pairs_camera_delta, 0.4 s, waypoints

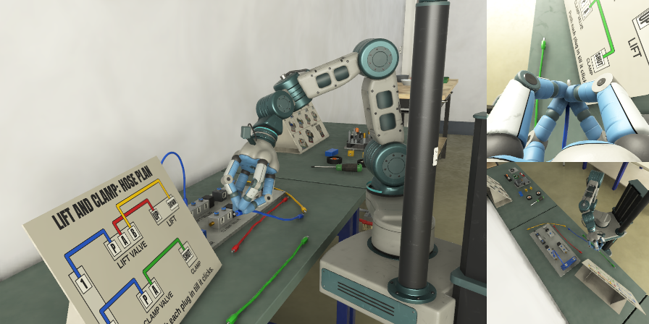R -6 97 1016, -32 88 -36, -40 22 89, 7, tips 0 -12 151, 5 0 149, 0 14 153, -13 0 153. Base. Camera 521, -3 -97 -26

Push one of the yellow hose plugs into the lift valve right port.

position x=-8 y=+88 z=-18 rotation rx=-0.4 ry=-0.2 rz=+0.2 grip=-7 thumb thumb_x=+0 thumb_y=+11 thumb_z=-6 index index_x=-15 index_y=+0 index_z=-11 middle middle_x=+0 middle_y=-26 middle_z=-17 ring ring_x=+25 ring_y=+0 ring_z=-17 | base forward=+0 left=+0 turn_left=+0.0
